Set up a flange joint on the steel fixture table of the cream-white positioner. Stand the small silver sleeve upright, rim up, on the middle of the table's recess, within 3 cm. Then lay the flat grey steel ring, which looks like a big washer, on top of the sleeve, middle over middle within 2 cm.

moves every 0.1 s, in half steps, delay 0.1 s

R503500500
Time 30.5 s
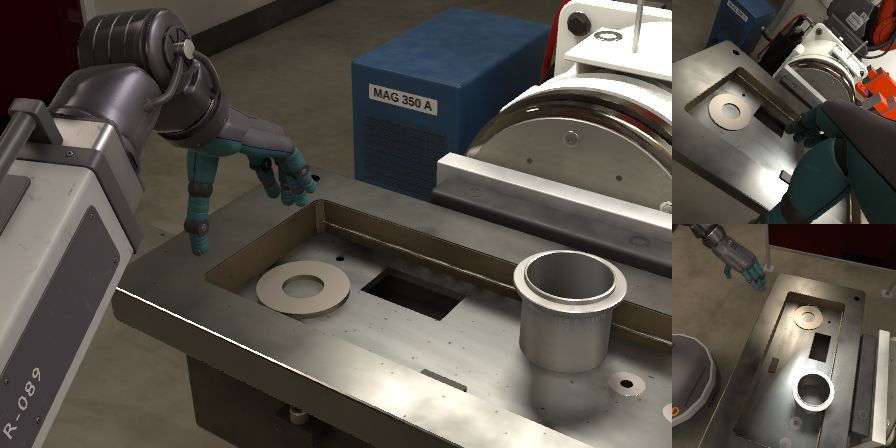C532 R474620447500600499560501580093t515490622i521603619m504605623r487605619l472601598e454578400

R516504503501502498500t500504500i500497501m500496500r500496500l500498501
R533508507503502497500t500507500i500494502m500493500r500493500l500495503
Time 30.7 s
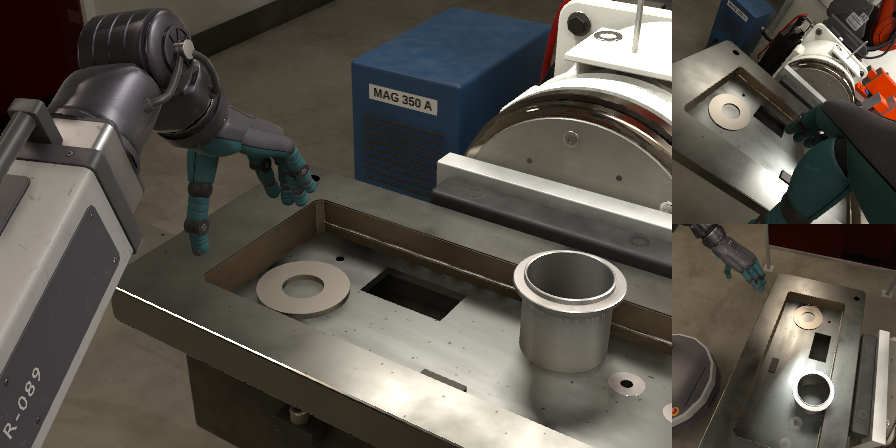C532 R475620447500600499560500580093t515491622i521603619m504604623r487604620l472601599e455578400

R558512514507504495500t500510500i500491503m500490500r500490500l500493504
R580518519509506492500t500510500i500490503m500489500r500490500l500494503
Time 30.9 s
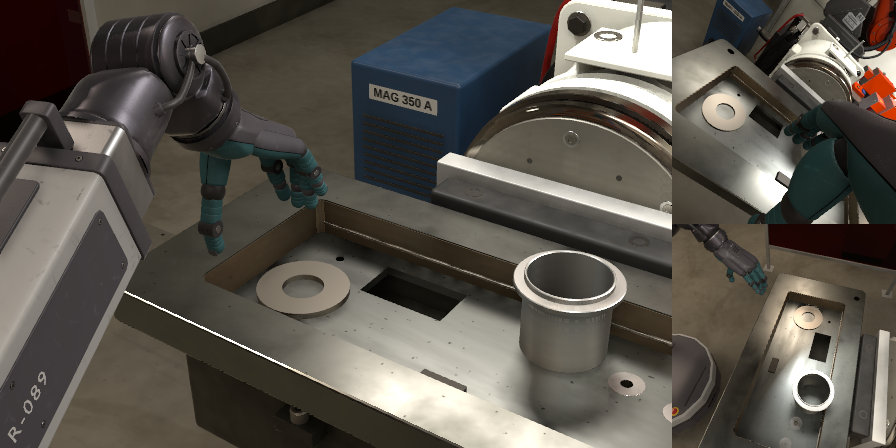C532 R479621448501600500561499579089t515496622i521599620m504600623r488600620l472598600e456579401

R596522522512508489500t500511500i500489502m500489500r500490500l501493503
R603524522513510487500t500506500i500497500m500499500r500495500
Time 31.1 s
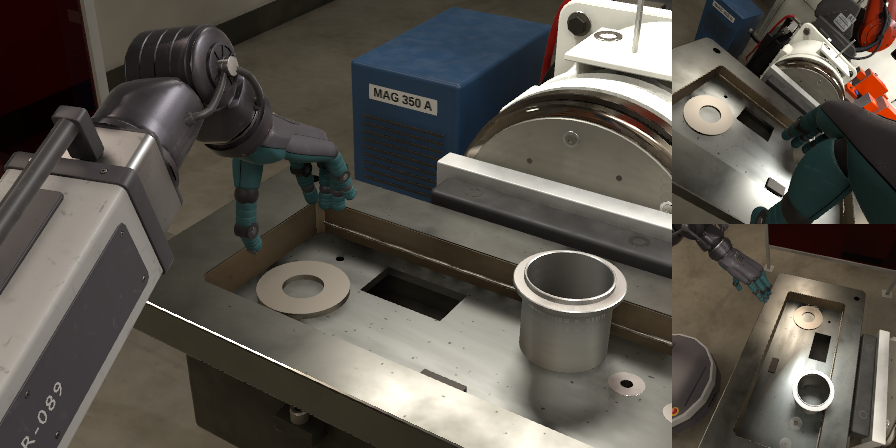C532 R490623451505600505563493577072t515504622i521591622m504591623r488592620l472593603e464582402

R603524525513510487500t501518499i500492501m500496500r500496500l500495502
R603524525513510487500t500499500i500498500r500499500l500499500
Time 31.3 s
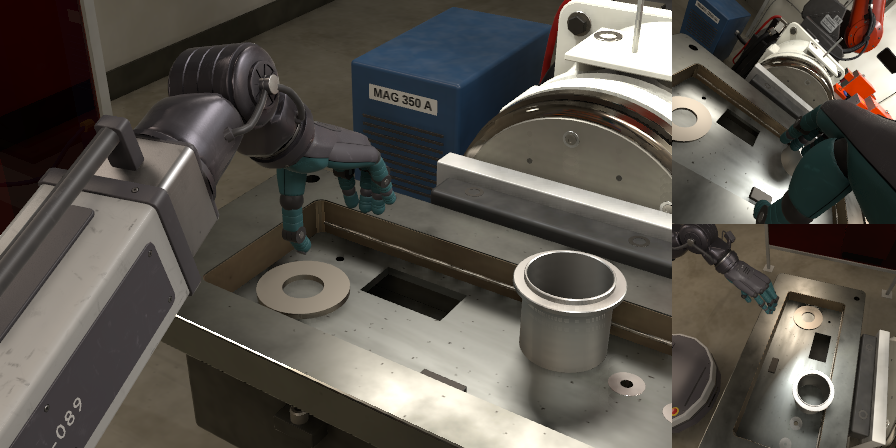C532 R498625453509599508565488575068t515507622i521589622m504591623r488590620l472590604e467584403

R605524524513510487500t500499500r500498500l500499500
R605524524513508487500t500505500i500495501m500497500
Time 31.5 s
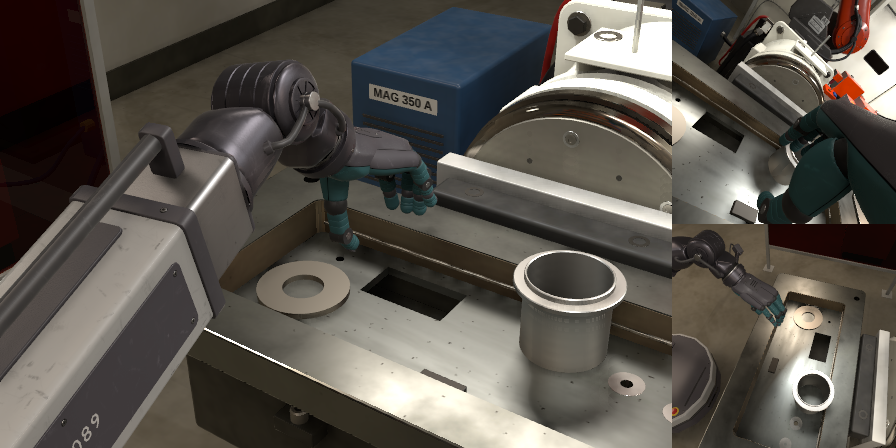C532 R509628456513598512567483572061t515511622i521586623m504588623r488588620l472589604e474588405

R605524524513508487500t500499500i500501500m500499500l500498501
R603524525513510487500t500497500
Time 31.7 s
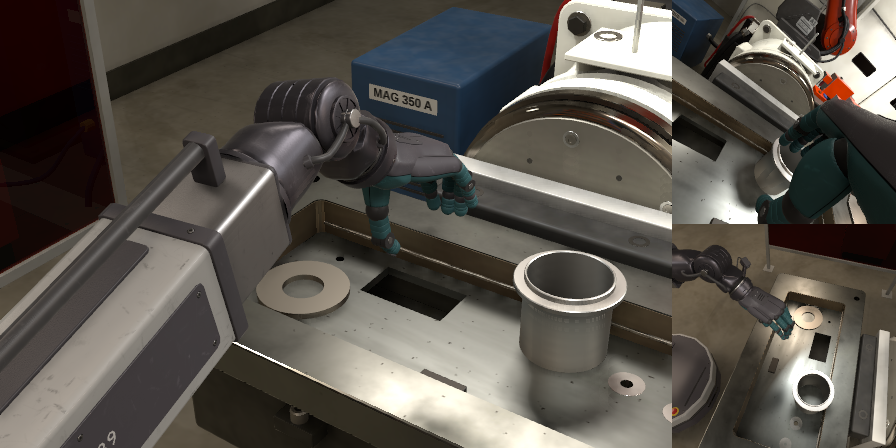C532 R520630458517597515568477570057t515513622i521584623m504586623r488588620l472589604e481591406

R602526524513510487500m500501500
R600526523513508487500l500501500
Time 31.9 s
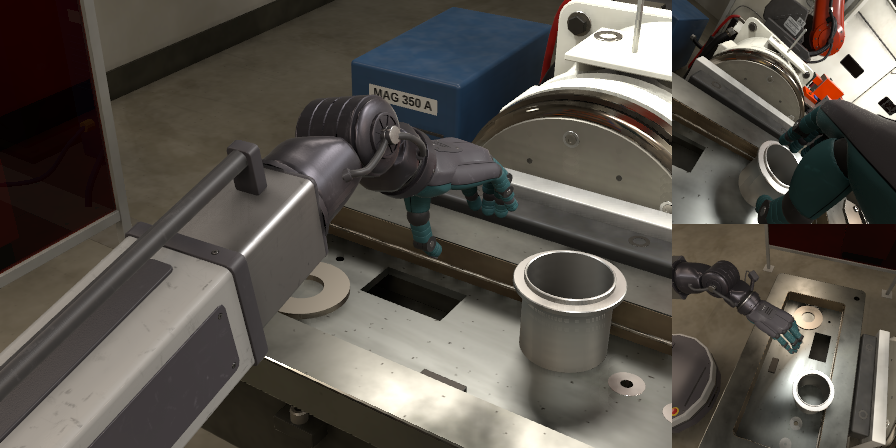C532 R530633461522596519569471566062t515510622i521586623m504586623r488587620l472587605e488595409

R587532520512508489500
R567542516510508490500
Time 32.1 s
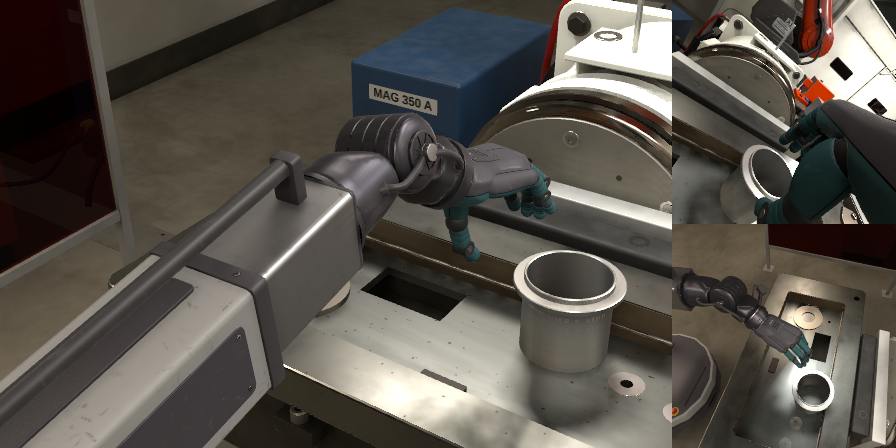C532 R540636463526594522570466563064t515508622i521587623m504587623r488587620l472588605e495599411

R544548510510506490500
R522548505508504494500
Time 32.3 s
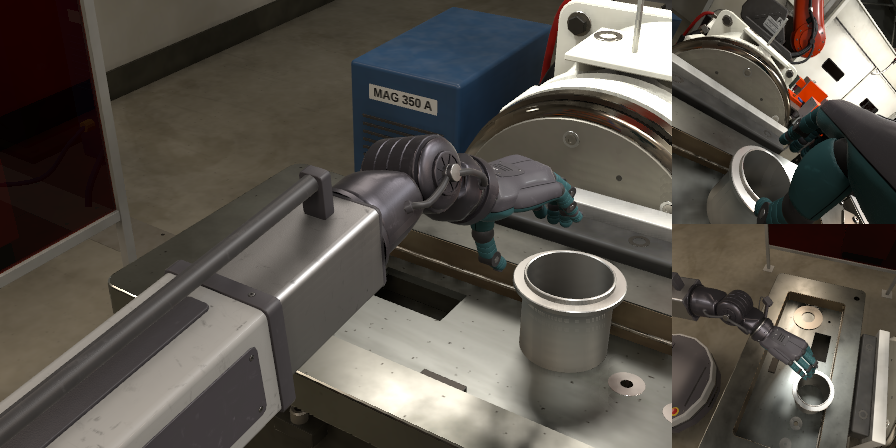C532 R547640465529592525570462560064t515508622i521587623m504587623r488587620l472588605e500604412

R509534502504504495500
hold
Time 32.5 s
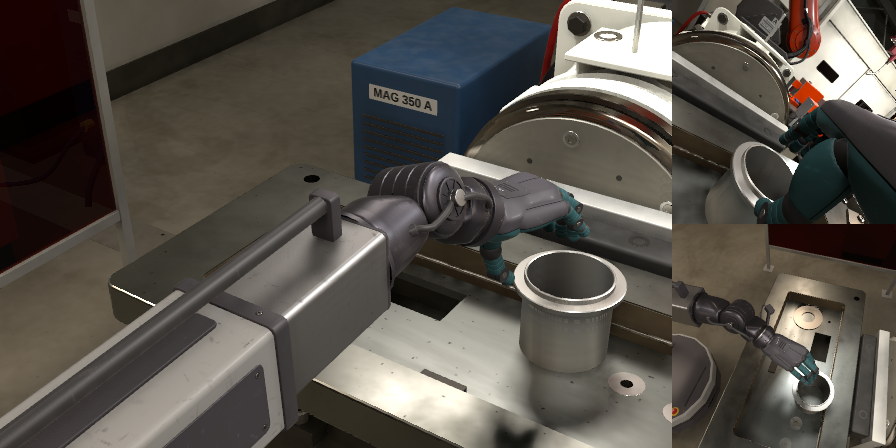C532 R548645465531591527570459558064t515508622i521587623m504587623r488587620l472588605e501610412

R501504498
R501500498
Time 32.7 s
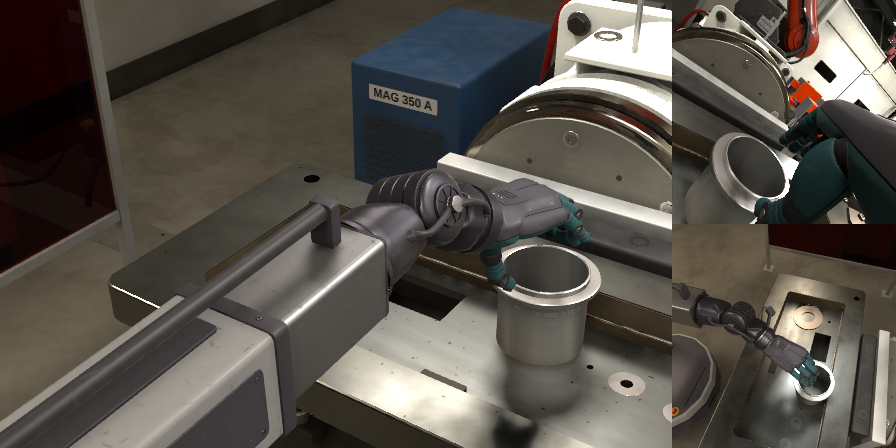C532 R548646465532591527570458558064t515508622i521587623m504587623r488587620l472588605e501612413

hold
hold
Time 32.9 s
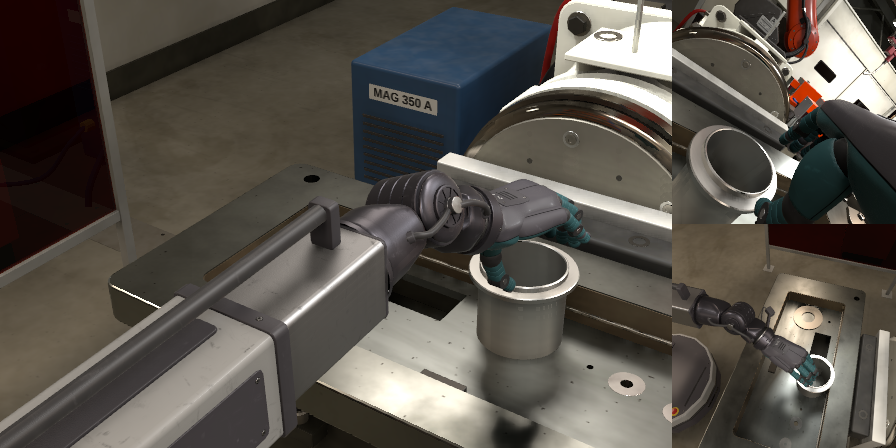C532 R548646465533591527570458558064t515508622i521587623m504587623r488587620l472588605e501612413

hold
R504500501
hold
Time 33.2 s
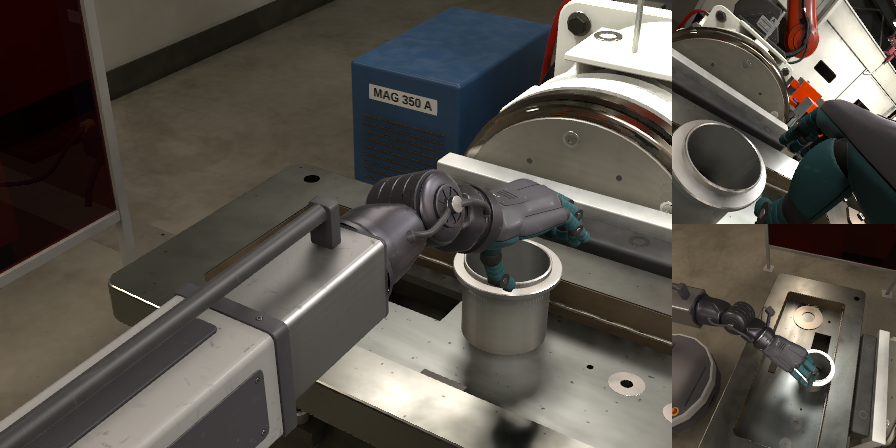C532 R548646465532591527570458558064t515508622i521587623m504587623r488587620l472588605e501612413

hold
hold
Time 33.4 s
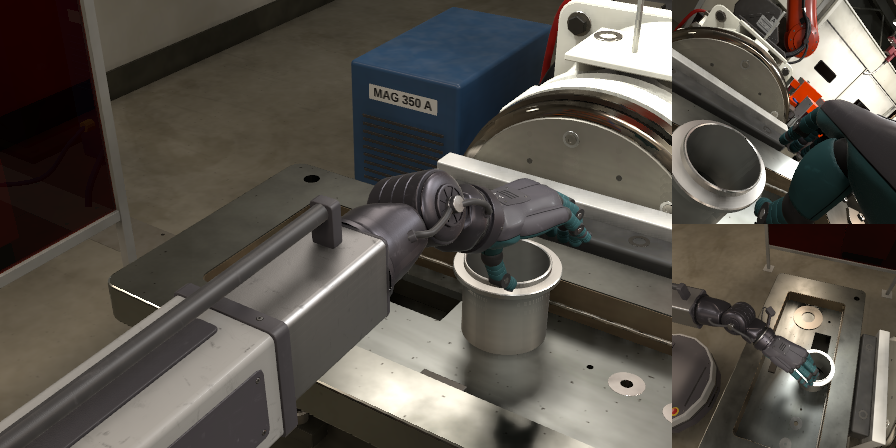C532 R549646465532591527570458558064t515508622i521587623m504587623r488587620l472588605e501612413

R482502509
R464502519
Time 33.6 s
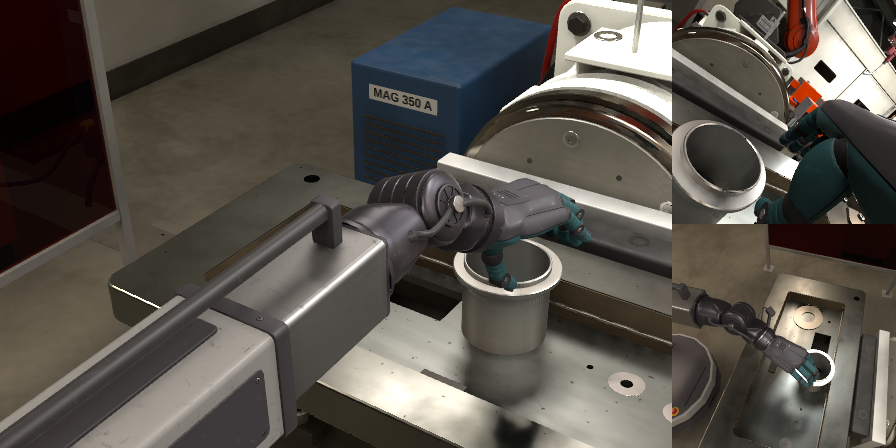C532 R549646466532591527570458558064t515508622i521587623m504587623r488587620l472588605e501612413

R445502530
R438502535
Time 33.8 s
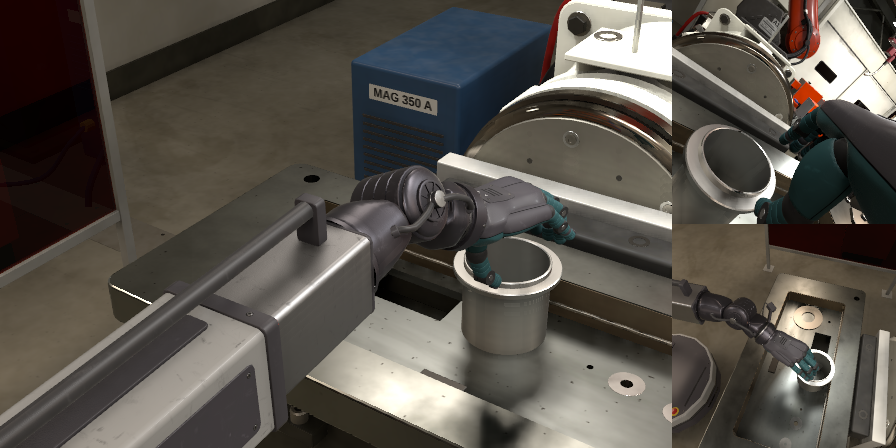C532 R542646469533591527570458558064t515508622i521587623m504587623r488587620l472588605e495612415

R443502531
R458502523
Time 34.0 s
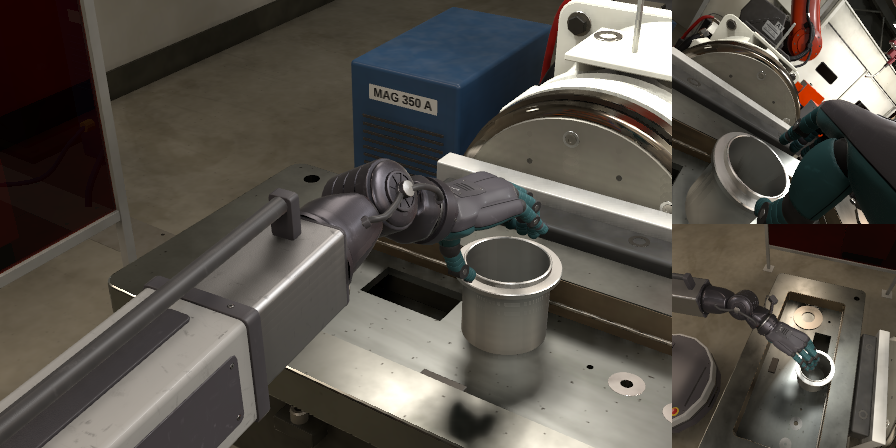C532 R537646472533591526570458558064t515508622i521587623m504587623r488587620l472588605e492612417

R478502511
hold
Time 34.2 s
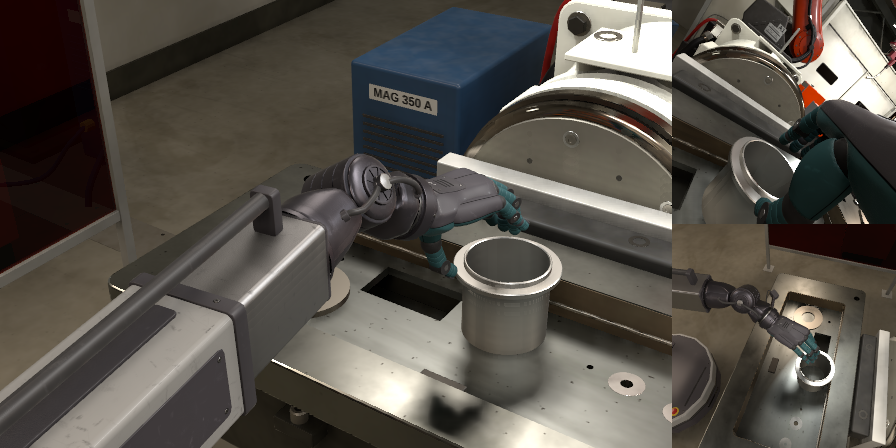C532 R533646474533591526570458558064t515508622i521587623m504587623r488587620l472588605e488612419

hold
hold
R504514501t500504500i500499500m500496500r500498500l500497501
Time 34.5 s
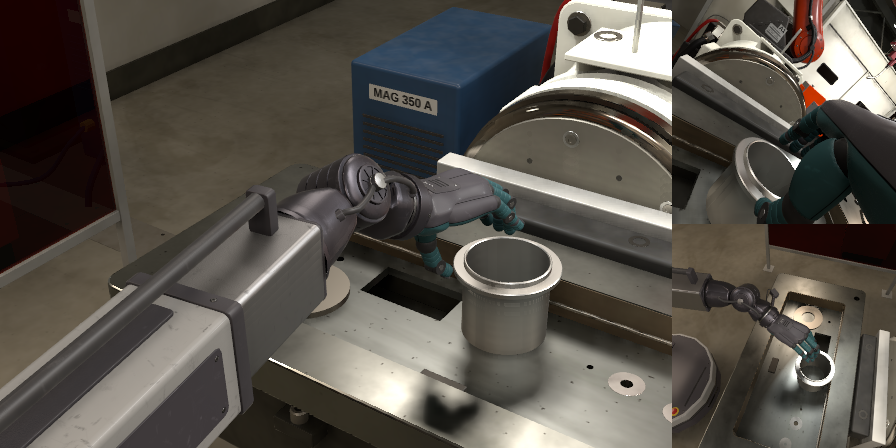C532 R533647474533591526570458558064t515508622i521587623m504587623r488587620l472588605e487612419

R506530502t500508500i500495500m500493500r500494500l500494502
R506540502t500511500i500492500m500490500r500491500l500491502
